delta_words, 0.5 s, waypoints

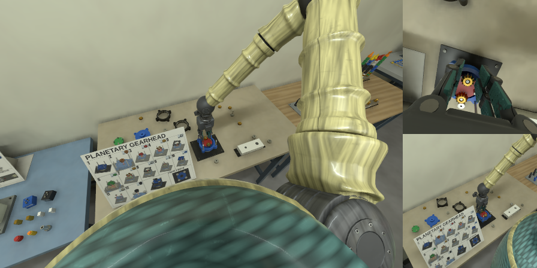R 19 707 517, 0 100 0, 93 0 36, 33. Base. Head -21 53. Camera 787, 0 80 60, 100 0 0

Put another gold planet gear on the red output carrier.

R right 2 up 48 away 2 B500500500
